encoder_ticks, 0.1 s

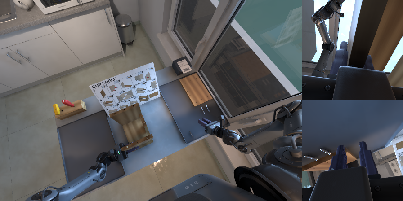R joints 20 61 -124 84 59 -14 -85, 214 -414 57, 70 15 -70, 4 97 24, 26. L joints 28 32 -116 62 44 56 -128, 248 59 127, 1 -100 2, 100 1 0, 20. Torso joints 661. Base. Camera 209 -21 967, 30 -13 -94, -40 -92 0
2274,2746,632,3001,2717,1886,1079,26,2368,2414,724,2750,2548,2690,589,20,661,0,0,2048

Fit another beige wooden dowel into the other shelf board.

2174,2742,679,2955,2798,1877,1007,26,2375,2416,717,2757,2544,2685,588,0,661,0,0,2048
